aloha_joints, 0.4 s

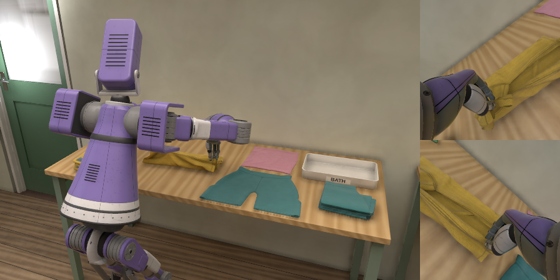R joints 94 46 -89 96 55 -61 50, 541 -173 68, -20 -3 -98, 97 14 -20, 0, tips 16 44 122, 21 58 125, 5 55 124, -12 53 121. L joints 83 36 -69 103 45 -86 63, 520 105 109, -21 -1 -98, -98 -5 21, 0, tips 16 -43 122, 21 -57 125, 4 -55 124, -12 -53 122. Torso joints 456. Base. Camera -992 -779 879, 85 34 -39, 36 -93 -1
[1.452, 0.632, -1.207, 1.799, 0.780, -1.501, 1.108, 0.00, 0.016, -0.043, 0.122, 0.021, -0.057, 0.125, 0.004, -0.055, 0.124, -0.012, -0.053, 0.122, 1.639, 0.803, -1.553, 1.671, 0.968, -1.065, 0.870, 0.00, 0.016, 0.044, 0.122, 0.021, 0.058, 0.125, 0.005, 0.055, 0.124, -0.012, 0.053, 0.121, 0.456, 0.000, 0.000, 0.000]

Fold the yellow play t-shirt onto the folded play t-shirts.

[1.478, 0.570, -1.202, 1.573, 0.885, -1.410, 0.868, 0.00, 0.016, -0.053, 0.118, 0.020, -0.048, 0.122, 0.004, -0.053, 0.123, -0.012, -0.053, 0.122, 1.650, 0.726, -1.546, 1.520, 1.078, -1.087, 0.761, 0.00, 0.017, 0.053, 0.118, 0.020, 0.049, 0.122, 0.004, 0.054, 0.123, -0.012, 0.053, 0.121, 0.456, 0.000, 0.000, 0.000]
